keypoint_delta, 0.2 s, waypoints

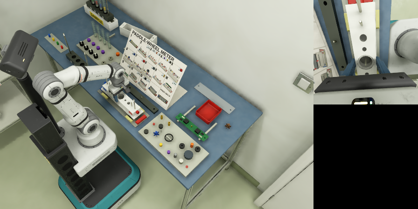R -202 1307 942, 1 100 0, -72 1 -69, 58. Base. Camera 1356, 0 83 56, 100 0 0

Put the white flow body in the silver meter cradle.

R501503499492500492509500508 B500500500
